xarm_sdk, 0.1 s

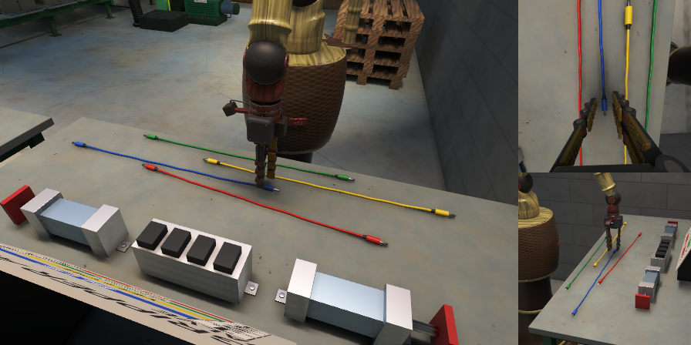R 517 -127 43, -1 1 -100, -94 34 1, 32. Camera 1090 -160 518, -78 3 -63, 3 100 2
arm.set_servo_cartesian([517.2, -127.1, 43.2, 179.4, 0.2, -109.9])
arm.set_gripper_position(203)

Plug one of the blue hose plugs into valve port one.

arm.set_servo_cartesian([517.6, -126.7, 29.5, 179.5, 0.2, -109.9])
arm.set_gripper_position(145)
